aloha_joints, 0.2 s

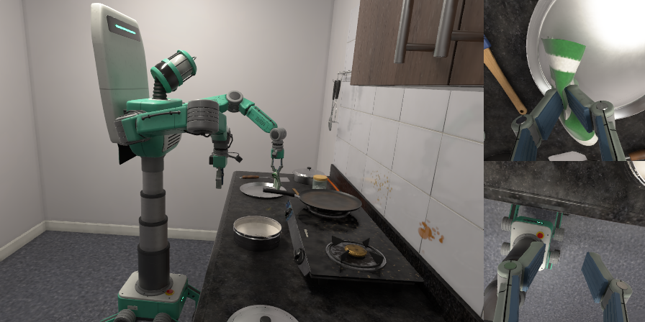R joints 107 33 68 129 -87 -72 93, 355 -143 180, 0 0 -100, -1 -100 0, 41. L joints 109 28 42 75 -62 -58 -58, 620 311 133, 3 0 -100, -100 0 -3, 5. Torso joints 424. Base. Camera 535 -1476 612, -6 97 -23, 100 8 5
[1.902, 0.494, 0.733, 1.317, -1.077, -1.008, -1.005, 0.05, 1.859, 0.573, 1.183, 2.245, -1.526, -1.250, 1.625, 0.35, 0.424, 0.000, 0.000, 0.000]

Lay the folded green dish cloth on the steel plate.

[1.955, 0.539, 0.642, 1.528, -1.246, -0.798, -0.813, 0.00, 1.860, 0.574, 1.184, 2.246, -1.525, -1.250, 1.626, 0.35, 0.424, 0.000, 0.000, 0.000]
